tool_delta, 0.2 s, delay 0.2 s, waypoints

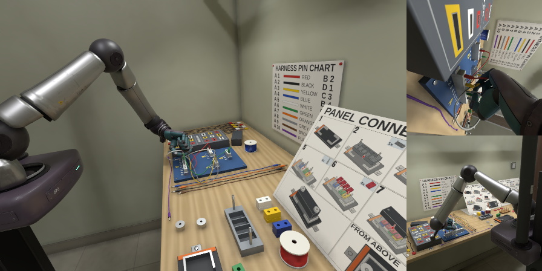R -125 349 707, 15 56 -82, 98 0 18, 0, tips 16 40 105, 19 55 107, 7 45 62, -10 43 56, -22 42 50. Base. Camera 405, -4 35 94, 99 12 0

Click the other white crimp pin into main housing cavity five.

R503499499500500500500t503514491i503485491m500499500r500500499l500500500 B500500500
